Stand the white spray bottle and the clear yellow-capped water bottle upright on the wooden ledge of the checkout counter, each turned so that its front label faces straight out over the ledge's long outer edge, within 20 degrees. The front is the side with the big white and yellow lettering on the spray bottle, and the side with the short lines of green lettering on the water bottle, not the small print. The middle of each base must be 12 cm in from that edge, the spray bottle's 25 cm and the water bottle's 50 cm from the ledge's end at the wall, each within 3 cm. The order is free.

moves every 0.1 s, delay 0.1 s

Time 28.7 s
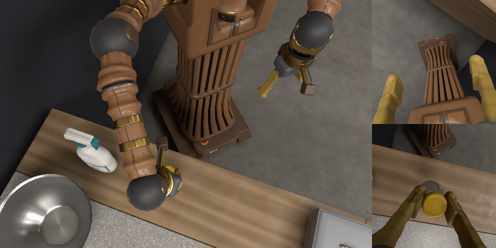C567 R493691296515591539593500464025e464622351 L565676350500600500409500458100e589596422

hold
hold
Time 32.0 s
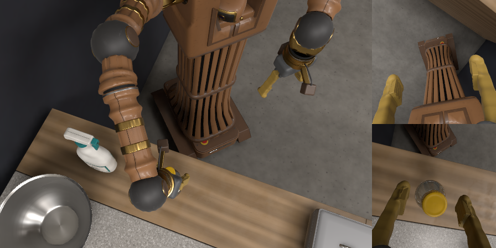C567 R493695296515591538593500463070e464624350 L565675351500600500409500458100e589596422

R497475500498500501508
R497468500497500501500
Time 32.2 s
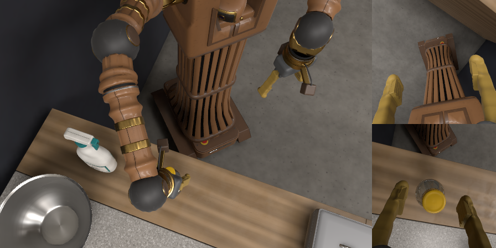C567 R493693296514592537593500464078e465623350 L565675351500600500409500458100e589596422

R497463502495500502507
R499461506494502503500
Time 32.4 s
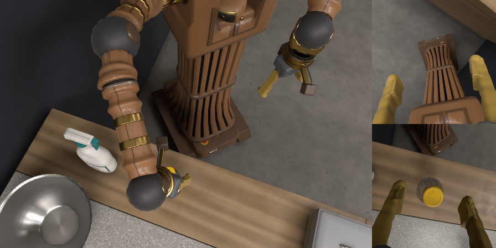C567 R492688295514592536593500464083e465622351 L565676351500600500409500458100e589596422

R501461510492504503506
R503463515490507504500
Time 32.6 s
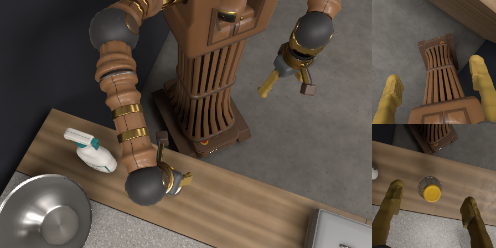C567 R493681295513594533593500463090e465618353 L565676351500600500409500458100e589596422

R505465519489509505503
R506469522488510506500
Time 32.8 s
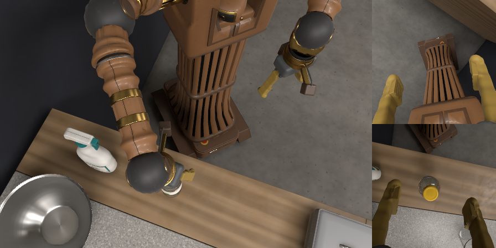C567 R493676297512596527591500460095e463613357 L565676351500600500409500458100e589596422

R506474524489511506500
R506478525489511506500
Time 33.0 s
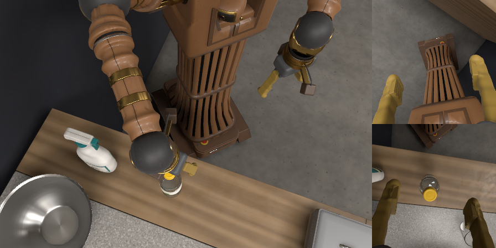C567 R495671300510597520589500454096e462607362 L565675351500600500409500458100e589596422

R506480528490511506504e515477522
R505483530490511506500e517478523
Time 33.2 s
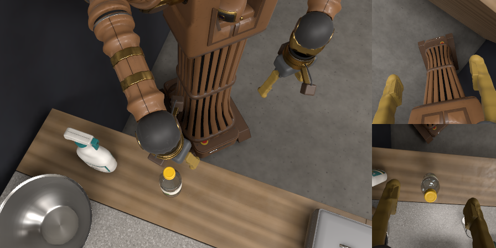C567 R496668304508599514586500449099e461601368 L565675351500600500409500458100e589596422

R506485532491510506500
R505489531492509505500
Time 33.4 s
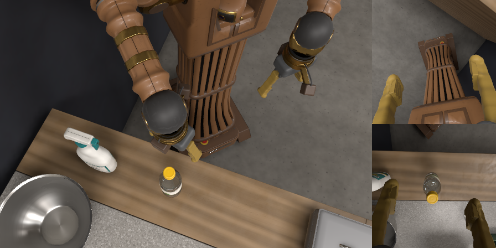C567 R497665308505600508583500444100e462596375 L565676351500600501409500458100e589596422

R504492528494508504500
R503495522496506503500
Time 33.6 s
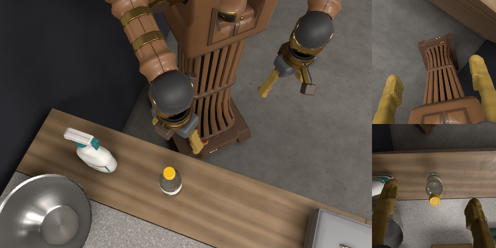C567 R498664313503600503580500440100e462591381 L565675351500600500409500458100e589596422

R502496516498504502500
R501498510499502502500
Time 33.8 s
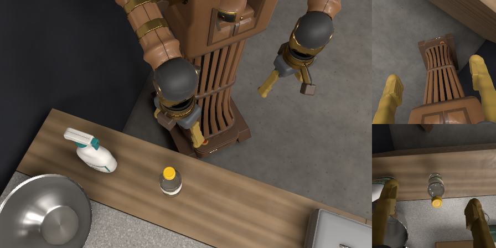C567 R499663316501600501578499437100e463589385 L565675351500600500409500458100e589596422

R500498506
hold
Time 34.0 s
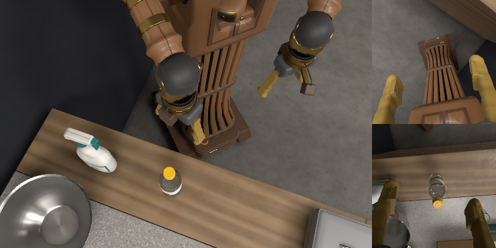C567 R499663317500600500577500436100e464588387 L565675351500600500409500458100e589596422

hold
hold
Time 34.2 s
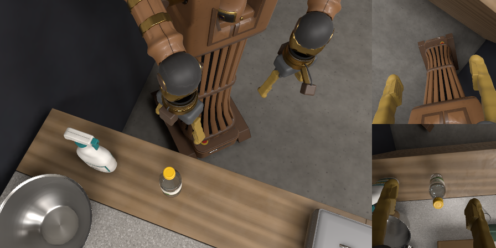C567 R499663317500600500577500436100e464587387 L565676351500600500409500458100e589596422

hold
hold
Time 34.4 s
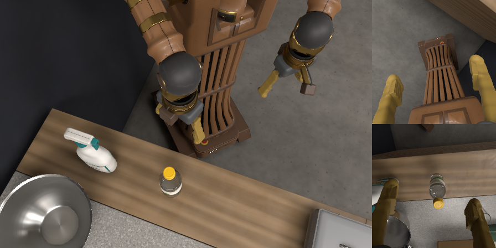C567 R499663317500600500577500436100e464587387 L565675351500600500409500458100e589596422

hold
hold
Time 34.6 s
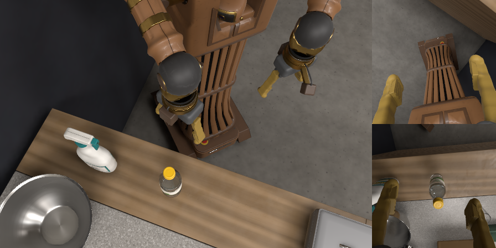C567 R499663317500600500577500436100e464587387 L565675351500600500409500458100e589596422

hold
hold
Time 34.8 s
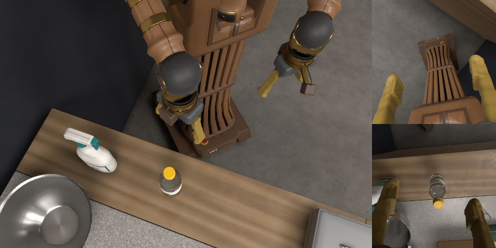C567 R499663317500600500577500436100e464587387 L565675351500600500409500458100e589596422

done
